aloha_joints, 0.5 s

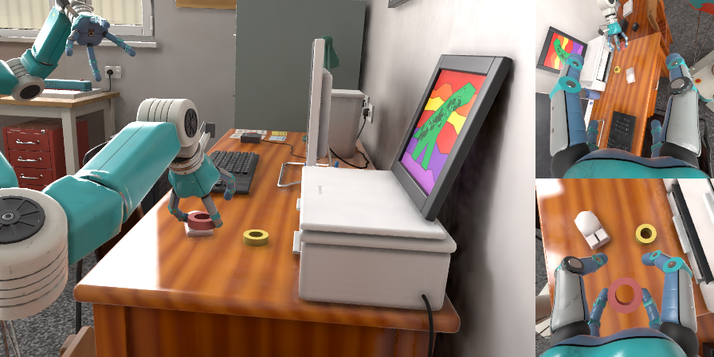R joints 5 65 5 129 -110 71 -40, 428 -355 108, 52 32 -79, -11 -89 -44, 66, tips 0 -39 123, 39 0 123, 0 41 124, -41 0 124. L joints 67 47 -16 110 -71 82 -107, 420 91 360, -1 -83 -55, -100 3 -2, 126, tips 0 73 123, 73 0 123, 0 -73 123, -73 0 123. Torso joints 305. Camera 5 -1009 384, 63 73 -28, 76 -64 4
[1.168, 0.814, -0.276, 1.925, -1.245, 1.435, -1.868, 1.00, 0.000, 0.073, 0.123, 0.073, 0.000, 0.123, 0.000, -0.073, 0.123, -0.073, 0.000, 0.123, 0.090, 1.141, 0.091, 2.254, -1.924, 1.235, -0.693, 0.52, 0.000, -0.039, 0.123, 0.039, 0.000, 0.123, 0.000, 0.041, 0.124, -0.041, 0.000, 0.124, 0.305]

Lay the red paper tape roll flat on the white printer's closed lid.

[1.168, 0.814, -0.276, 1.925, -1.245, 1.435, -1.868, 1.00, 0.000, 0.073, 0.123, 0.073, 0.000, 0.123, 0.000, -0.073, 0.123, -0.073, 0.000, 0.123, 0.116, 1.155, 0.098, 2.243, -1.898, 1.248, -0.690, 0.40, 0.000, -0.038, 0.123, 0.039, 0.000, 0.124, 0.000, 0.033, 0.122, -0.032, 0.000, 0.122, 0.305]
